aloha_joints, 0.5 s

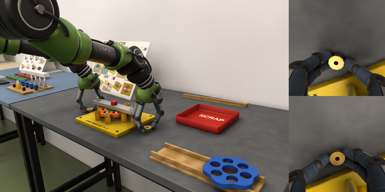R joints -9 15 58 -23 -43 -140, 579 -168 868, -7 2 -100, -95 31 7, 25, tips 0 -22 145, 12 19 146, -12 20 147. L joints -5 15 58 24 -42 139, 578 155 867, -5 3 -100, 84 -53 -6, 23, tips 0 21 145, 12 -19 147, -12 -19 147. Torso joints 843. Base. Camera 16 -674 1202, 71 65 -29, 67 -75 -4
[-0.080, 0.262, 1.010, 0.425, -0.739, 2.419, 0.19, 0.000, 0.021, 0.145, 0.012, -0.019, 0.147, -0.012, -0.019, 0.147, -0.155, 0.263, 1.012, -0.408, -0.743, -2.437, 0.19, 0.000, -0.022, 0.145, 0.012, 0.019, 0.146, -0.012, 0.020, 0.147, 0.843, 0.000, 0.000, 0.000]

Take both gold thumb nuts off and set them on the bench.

[-0.080, 0.219, 1.183, 0.372, -0.862, 2.492, 0.32, 0.000, 0.030, 0.146, 0.012, -0.027, 0.146, -0.012, -0.026, 0.146, -0.155, 0.216, 1.205, -0.355, -0.878, -2.513, 0.34, 0.000, -0.031, 0.145, 0.012, 0.028, 0.146, -0.012, 0.029, 0.147, 0.843, 0.000, 0.000, 0.000]
